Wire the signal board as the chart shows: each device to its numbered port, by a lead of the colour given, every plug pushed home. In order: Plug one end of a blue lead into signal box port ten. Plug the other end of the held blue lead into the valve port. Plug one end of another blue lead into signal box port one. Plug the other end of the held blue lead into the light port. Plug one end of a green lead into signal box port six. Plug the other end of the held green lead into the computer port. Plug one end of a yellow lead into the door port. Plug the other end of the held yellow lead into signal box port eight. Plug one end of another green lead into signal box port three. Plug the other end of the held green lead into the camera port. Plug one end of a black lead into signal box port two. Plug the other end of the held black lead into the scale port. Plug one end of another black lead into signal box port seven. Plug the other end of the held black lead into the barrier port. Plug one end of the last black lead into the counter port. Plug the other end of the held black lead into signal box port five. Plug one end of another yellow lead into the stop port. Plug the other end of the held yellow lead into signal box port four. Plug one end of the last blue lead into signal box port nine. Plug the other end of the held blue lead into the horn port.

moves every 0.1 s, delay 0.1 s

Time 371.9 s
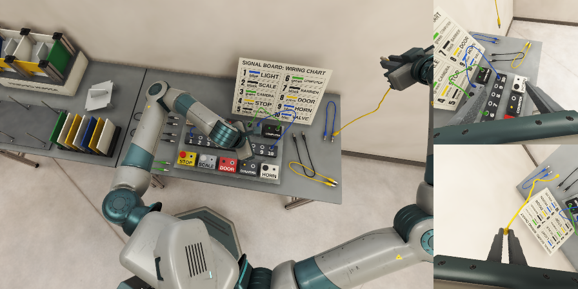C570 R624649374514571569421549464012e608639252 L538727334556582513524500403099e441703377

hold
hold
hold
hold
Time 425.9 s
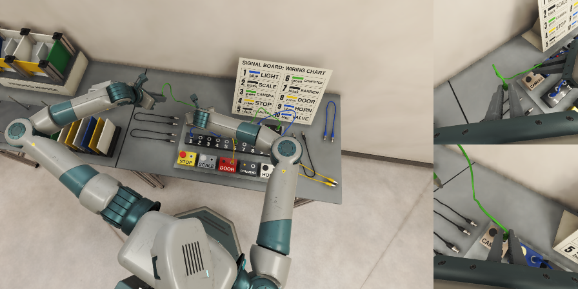C570 R472766396486582556597500525013e554695315 L433740399537582543576499435012e333691332

hold
hold
R501504497
R502509496
R502512497 L500499498
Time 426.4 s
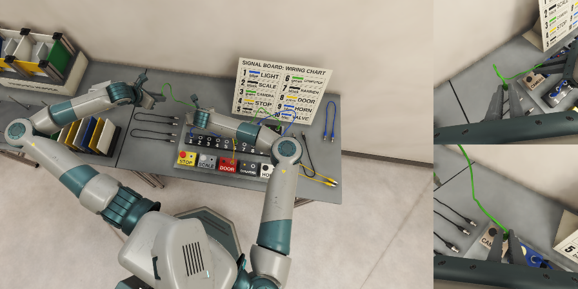C570 R472767396486582556597500525013e554695315 L433740400537582544576500435012e333691332

R501511499
R500508501
R499506502
R500505500
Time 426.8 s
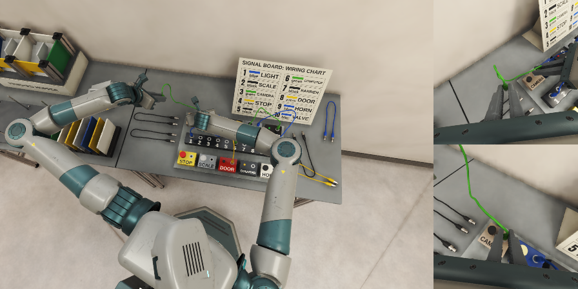C570 R472771395486582556597500525013e554698315 L433740400537582544576500435012e333691332

R500504498
R501504498
hold
hold
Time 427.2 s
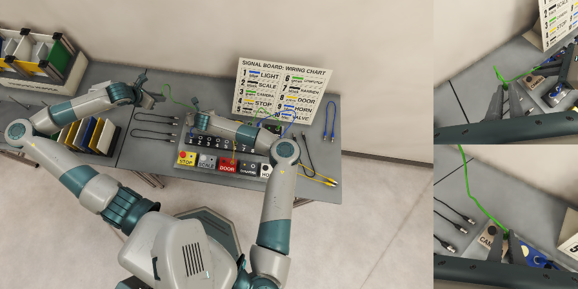C570 R472772396486582556597500525013e553699315 L433740399537582544576500435012e333691332

hold
R501506498
R501510498
R501512498
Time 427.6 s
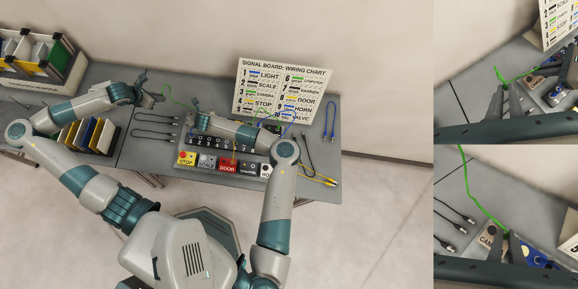C570 R472773396485582556597500525013e554699315 L433740400537582544576500435012e333691332

R501514498
R501514499
hold
hold
